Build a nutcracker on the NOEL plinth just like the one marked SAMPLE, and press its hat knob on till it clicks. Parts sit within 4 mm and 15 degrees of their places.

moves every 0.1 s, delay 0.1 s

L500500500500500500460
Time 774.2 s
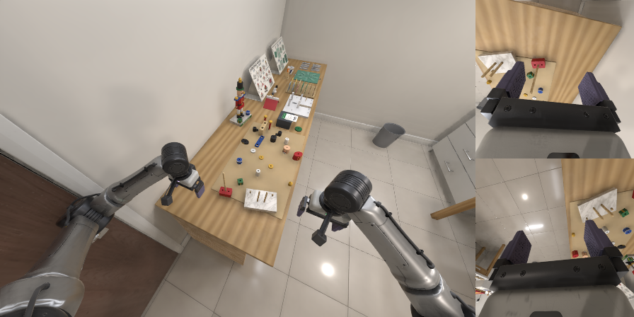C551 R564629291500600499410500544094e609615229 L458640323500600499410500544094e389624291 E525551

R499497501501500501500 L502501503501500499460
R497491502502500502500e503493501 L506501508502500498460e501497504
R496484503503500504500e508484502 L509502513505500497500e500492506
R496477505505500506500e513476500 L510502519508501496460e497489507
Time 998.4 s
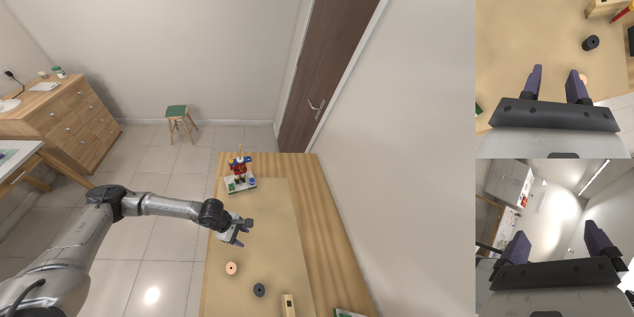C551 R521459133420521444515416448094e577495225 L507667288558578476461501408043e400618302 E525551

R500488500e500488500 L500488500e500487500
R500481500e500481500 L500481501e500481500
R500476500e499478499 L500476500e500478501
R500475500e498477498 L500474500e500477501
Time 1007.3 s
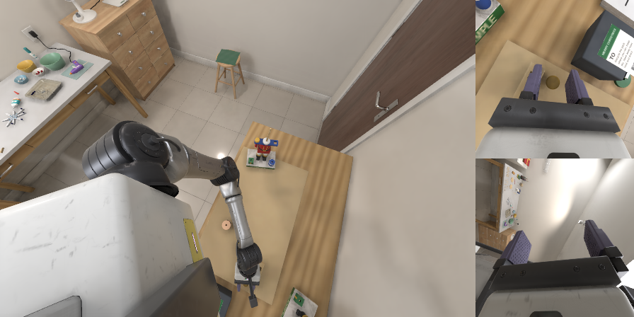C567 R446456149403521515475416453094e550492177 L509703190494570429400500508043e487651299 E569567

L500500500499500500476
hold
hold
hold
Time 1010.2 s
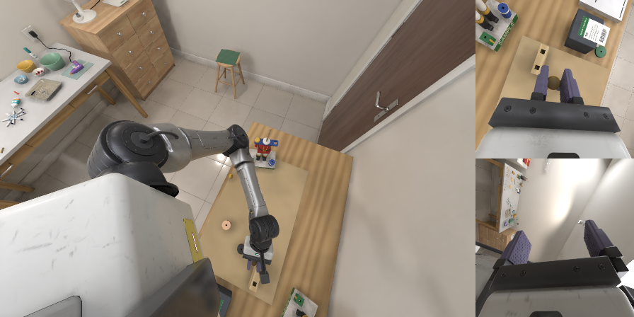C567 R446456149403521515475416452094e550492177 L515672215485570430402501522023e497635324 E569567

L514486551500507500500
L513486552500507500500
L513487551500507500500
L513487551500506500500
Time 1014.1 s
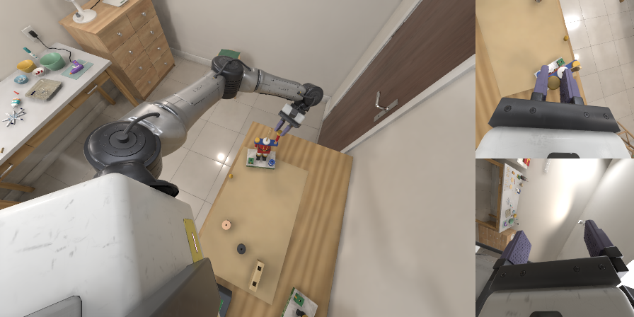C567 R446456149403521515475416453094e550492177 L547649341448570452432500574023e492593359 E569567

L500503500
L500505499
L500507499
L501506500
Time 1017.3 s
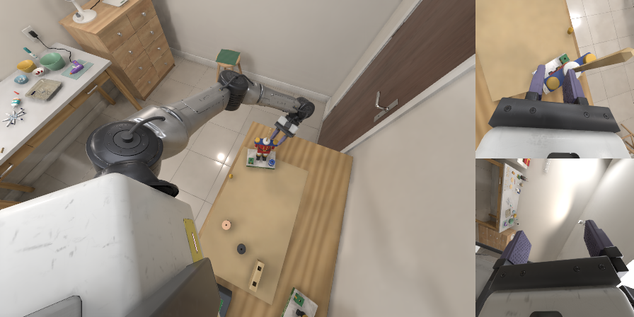C567 R446456149403521515475416452094e550492177 L547666340448570452433500574033e496601353 E569567

L503493471502508498500
L503501463502513497500
L504508455502516496500
L505512454502517496500e518505486
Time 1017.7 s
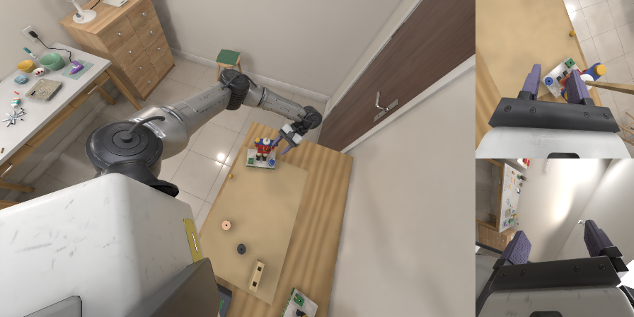C567 R446456149403521515475416452094e550492177 L548664326444574463445500584051e497600353 E569567

L505514454502517496500
L506513454502517495500
L505513453502518495500
L504512453501518495500
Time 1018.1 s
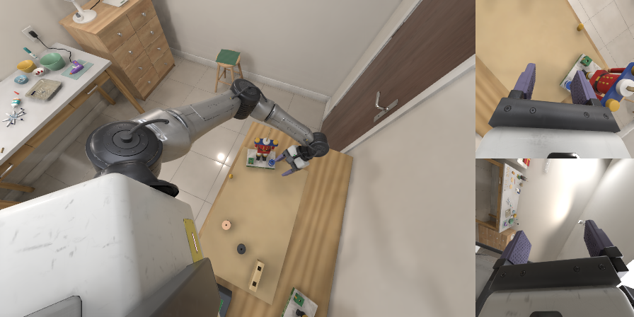C567 R446456149403521515475416452094e550492177 L550670306441579480469500595062e505603346 E569567

L504514453501517495500
L502516454501517495500
L497518455500517494500
L491518458500517494500
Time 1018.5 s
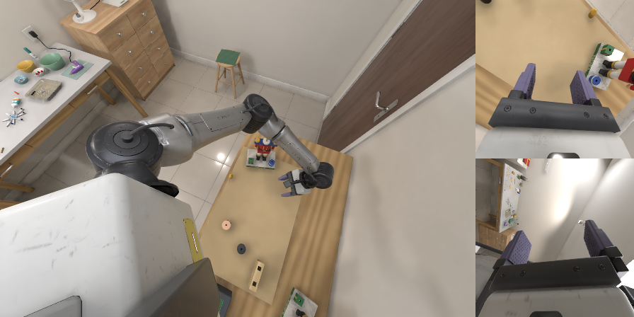C567 R446456149403521515475416453094e550492177 L551676285445583497495500600062e515608335 E569567

L481518462500518495500
L472518466499518495500
L463517474498517495500
L457515481498517495500
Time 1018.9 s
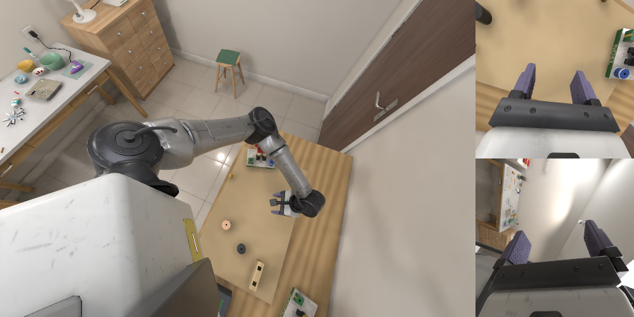C567 R446456149403521515475416453094e550492177 L541684269453588511523500597062e518613326 E569567

L456514487498517495500
L455514489498517495500
L455515489498517496500
L456514489498517496500
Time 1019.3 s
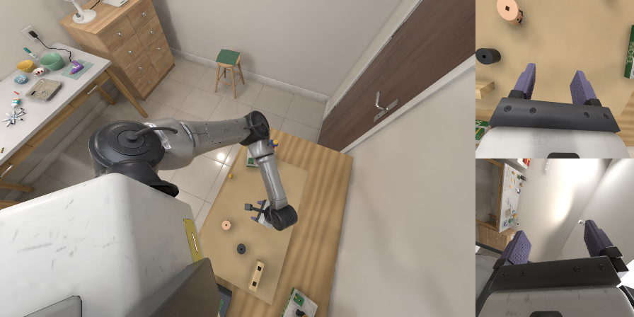C567 R446456149403521515475416452094e550492177 L522691263464591519547500588062e514618327 E569567

L455514487497518496500
L454514487497517496500
L455514487497516497500
L460513488497515497500
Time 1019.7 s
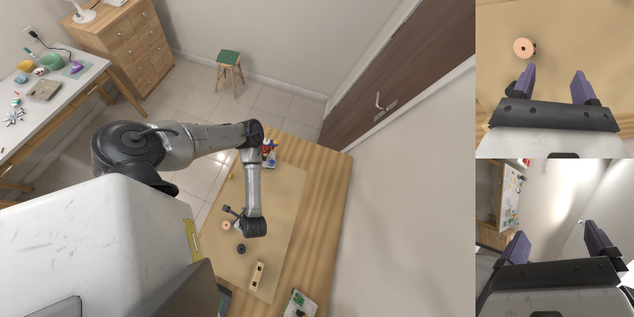C567 R446456149403521515475416452094e550492177 L502697257475594523569500573062e510624324 E569567

L467511489497512498500
L474509491497510498500
L483505494498507499500
L489503496499504500500
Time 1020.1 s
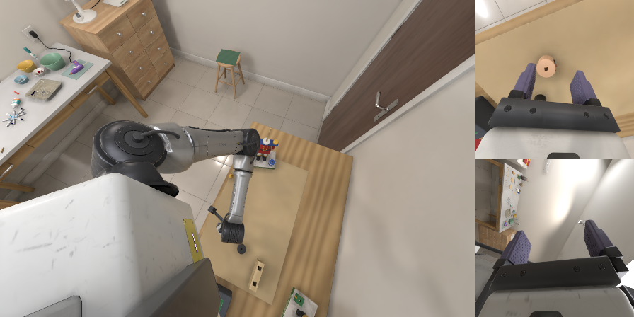C567 R446456149403521515475416452094e550492177 L488702253483596523581500559062e507630320 E569567

L494501499
L497500500e496503501
L500500501500500499500
L500500500
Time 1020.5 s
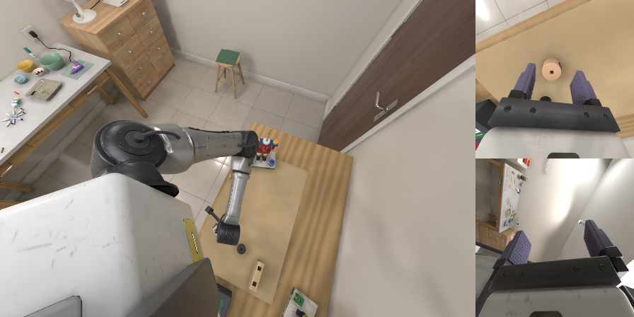C567 R446456149403521515475416452094e550492177 L486702252483596523582500557062e506632319 E569567

hold
hold
hold
L499504499500497501500
L498510499500494501500
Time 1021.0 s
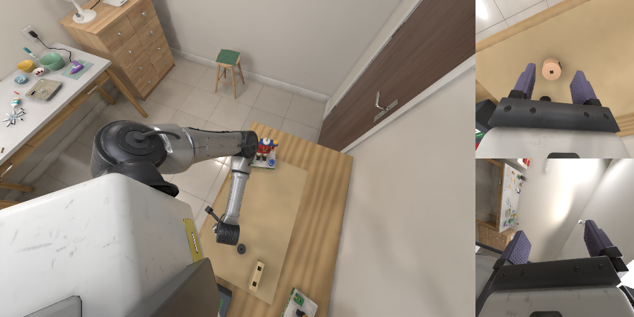C567 R446456149403521515475416452094e550492177 L486702252484596523582500558062e506632319 E569567

L498517499500493500500
L498522499500495500500
L500521499500497500500
L501517499
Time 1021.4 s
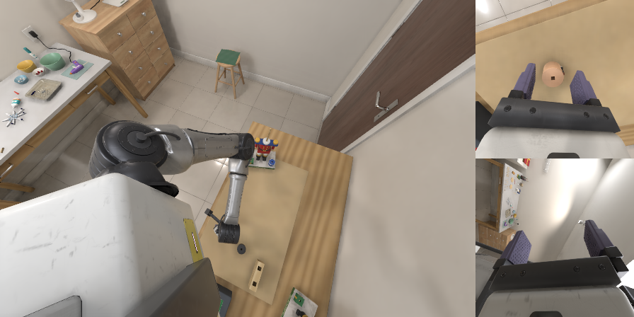C567 R446456149403521515475416452094e550492177 L485710252481596521576501564062e503635318 E569567

L501511500
L500506500
hold
hold
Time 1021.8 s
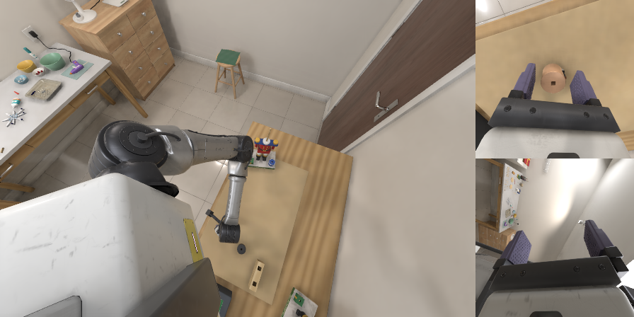C567 R446456149403521515475416452094e550492177 L485714252481596521576500565062e502636317 E569567

L500500500500500500476
hold
hold
hold
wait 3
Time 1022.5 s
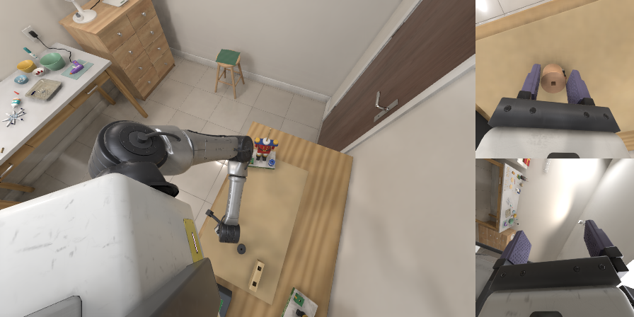C567 R446456149403521515475416452094e550492177 L485714252481596521576500565043e502636317 E569567

hold
L500499500
L500494501
L500488502500499500500
L502485504500495500500
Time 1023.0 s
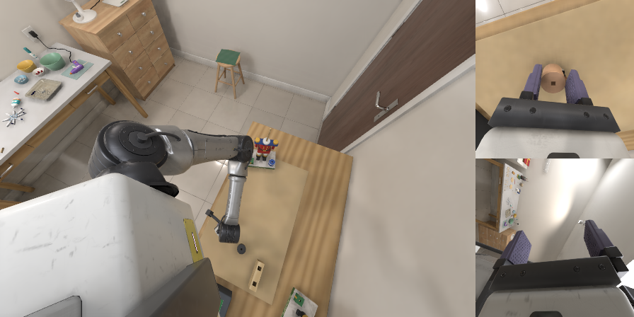C567 R446456149403521515475416453094e550492177 L485713252481596521576500565043e502636317 E569567

L503485506500491500500
L504486509500488500500
L503487510500486500500e490495519
L503489509500488500500e490496516
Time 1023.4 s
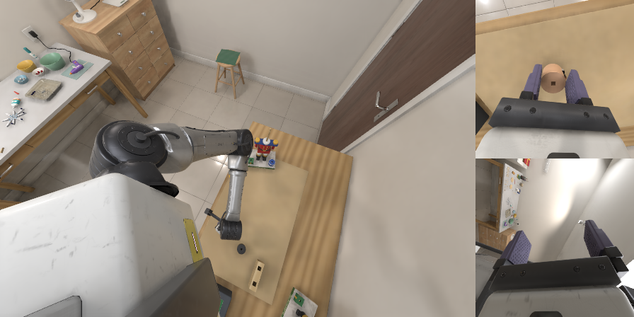C567 R446456149403521515475416453094e550492177 L486708254479596519570501572043e501633323 E569567

L502493507500492500500
hold
hold
hold
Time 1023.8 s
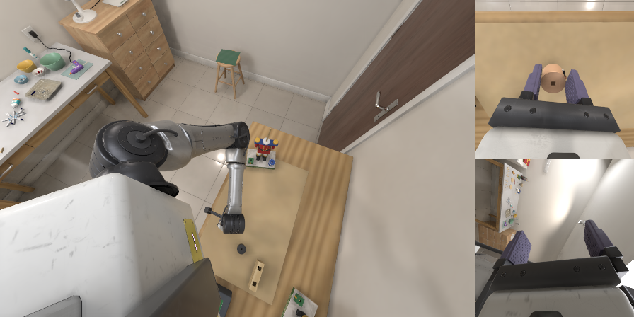C567 R446456149403521515475416452094e550492177 L487703258477596516558501582043e498632328 E569567

hold
hold
L499500500
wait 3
L501497503500496500500
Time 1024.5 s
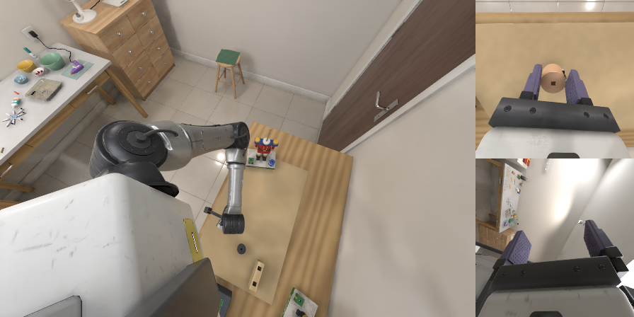C567 R446456149403521515475416452094e550492177 L487704257477596516558501582043e498632328 E569567

L503493507500492500500
L504489511500488500500
L504487513500485500500
L505486515500483500500
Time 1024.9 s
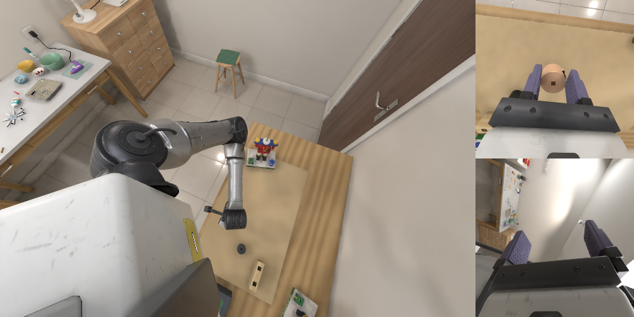C567 R446456149403521515475416453094e550492177 L488700261475596512546501589043e496630332 E569567

L506485516500481500500
L507485516500481500500
L507486517500481500500
L508486518500481500500
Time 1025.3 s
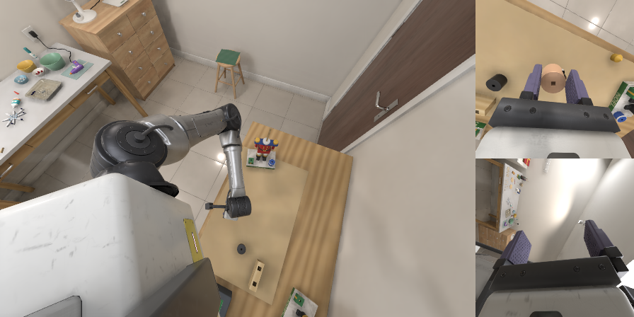C567 R446456149403521515475416453094e550492177 L491694268472596505519501598043e490625341 E569567

L508485519500481500500
L508485518500481500500
L508486517500481500500
L507487517500481500500
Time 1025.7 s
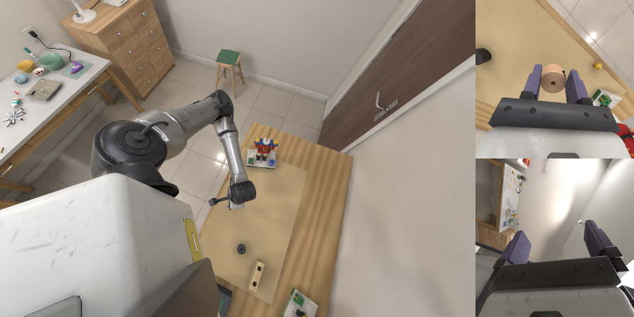C567 R446456149403521515475416452094e550492177 L495687276472596497490501599043e483618350 E569567

L506487518500481500500
L506486518500481500500
L507485518500481500500
L508486519500481500500
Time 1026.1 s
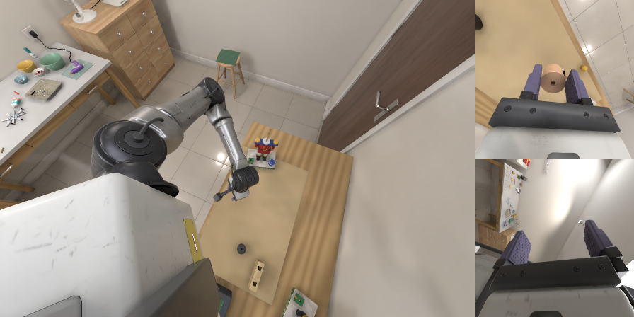C567 R446456149403521515475416453094e550492177 L498681284474596489461501592043e474611357 E569567

L508487519500481500500
L508487518500481501500
L508487518500481500500
L509486518501481500500
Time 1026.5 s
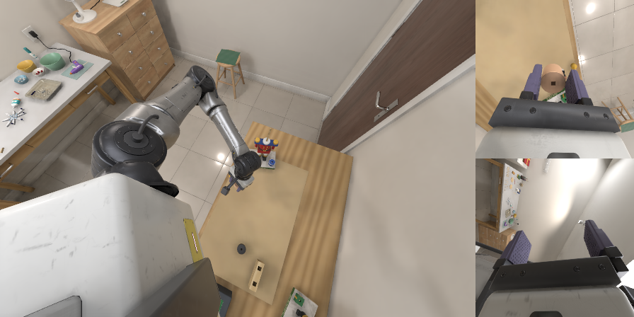C567 R446456149403521515475416453094e550492177 L501675292478596481436500577043e466604363 E569567

L509486518500481500500
L509486518500481500500
L507485519500481500500
L506484518500481500500
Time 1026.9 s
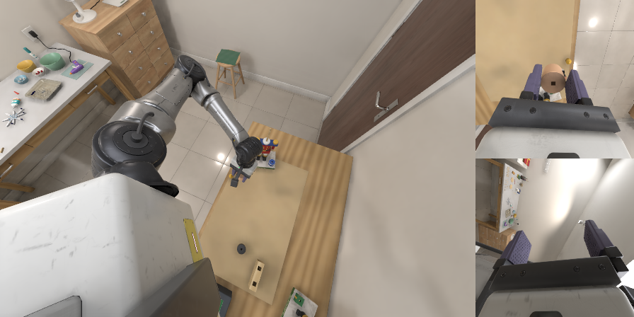C567 R446456149403521515475416452094e550492177 L505669301484596476416500555043e459598366 E569567

L507485517500481500500
L508485517500481500500
L508486518500481500500
L508487518500481500500
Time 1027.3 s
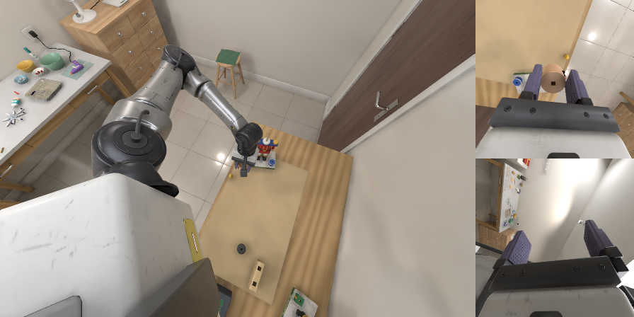C567 R446456149403521515475416453094e550492177 L508662308492596473404500528043e452591368 E569567

L508488518500481500500
L509487518501481500500
L508487518500481500500
L508486518500481500500
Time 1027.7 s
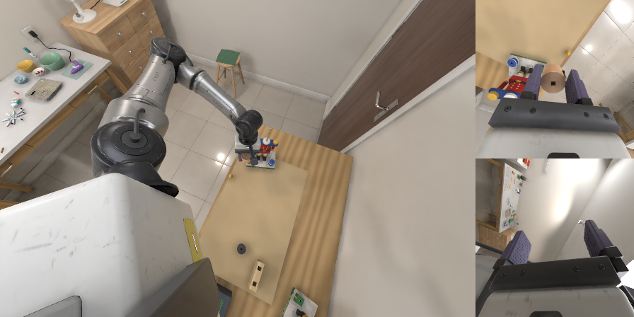C567 R446456149403521515475416452094e550492177 L511656316500596472400500499043e446586370 E569567

L508486518500481500500
L509485518500482499500
L509484518500481500500
L509484518501481500500
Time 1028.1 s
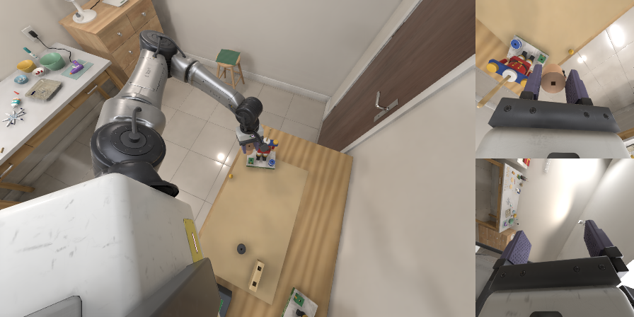C567 R446456149403521515475416452094e550492177 L515650324508596473404500470043e441582370 E569567

L508486518501481500500
L508486519500481500500
L509486519500481500500
L510486519500481500500
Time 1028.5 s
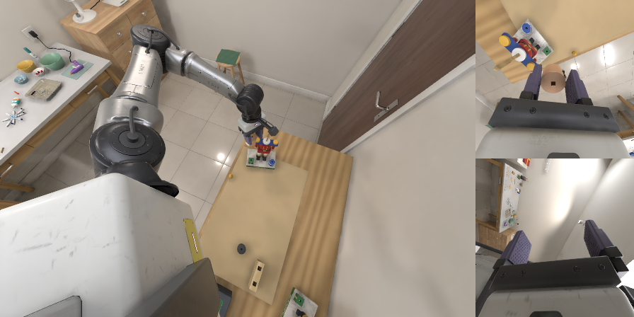C567 R446456149403521515475416452094e550492177 L519643332516596477417500444043e438578370 E569567

L510487518500481500500
L511487518500481500500
L512486517500481500500
L514486516500481500500
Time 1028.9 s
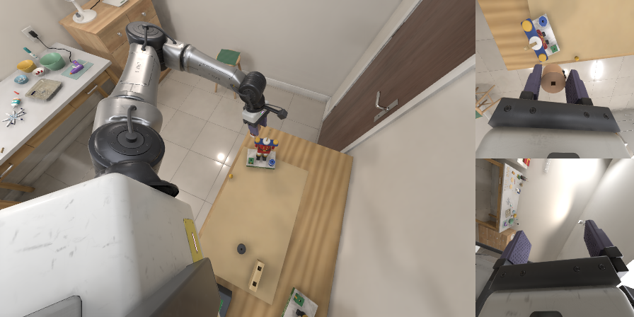C567 R446456149403521515475416452094e550492177 L523637340522596482437500422043e437576370 E569567

L515488515501482500500
L516491510501484500500
L516493506500486499500e511499502
L513496502500489499500e511500501
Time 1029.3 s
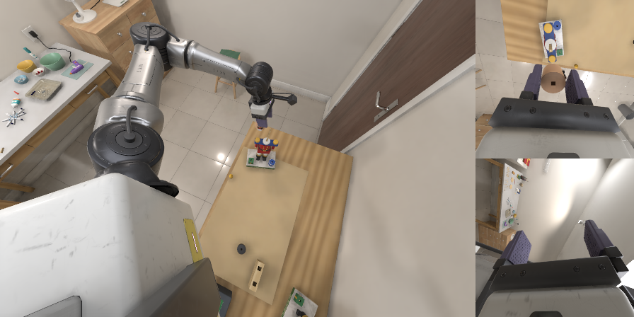C567 R446456149403521515475416452094e550492177 L530632345525596489460500408043e440576370 E569567

L509497500500493500500
L505500499500496500500
L503500500500498500500
hold
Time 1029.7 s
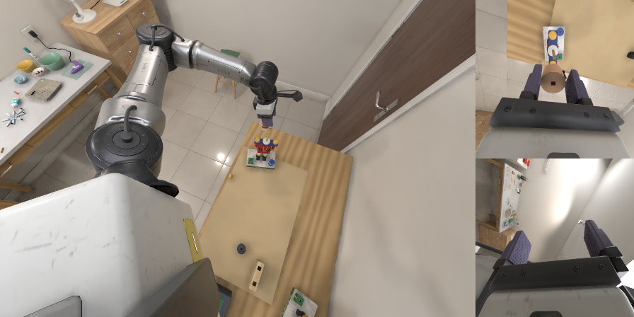C567 R446456149403521515475416453094e550492177 L534632345527596491469500405043e444577371 E569567

L501499499
hold
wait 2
L503500498
L507500497500499500500
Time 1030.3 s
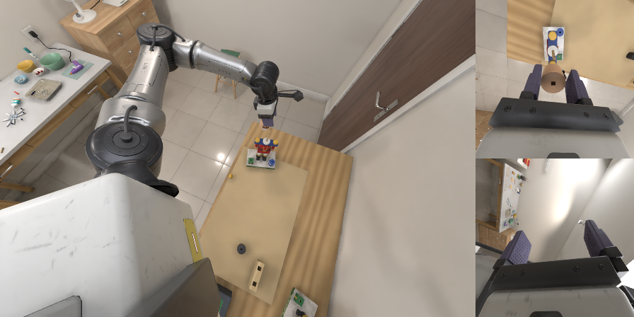C567 R446456149403521515475416452094e550492177 L534631345527596491469500405043e444577371 E569567

L511500496
L513501496
L511501497
L508501499
